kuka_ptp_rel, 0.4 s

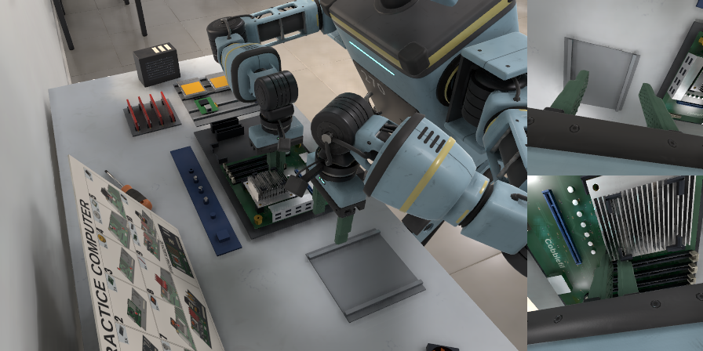R joints 112 11 -86 106 -97 94 4, 410 21 55, 0 1 -100, 100 0 0, 8. L joints 116 62 -71 121 96 -104 60, 432 293 153, 1 0 -100, 1 -100 0, 67. Torso joints 357. Base. Camera 739 734 732, -29 -69 -66, -92 40 -2

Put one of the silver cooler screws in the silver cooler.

R: PTP_REL {A1 -0.01, A2 0.15, A3 0.02, A4 0.02, A5 0.01, A6 -0.02, A7 -0.12}
R: GRIP(14.2)
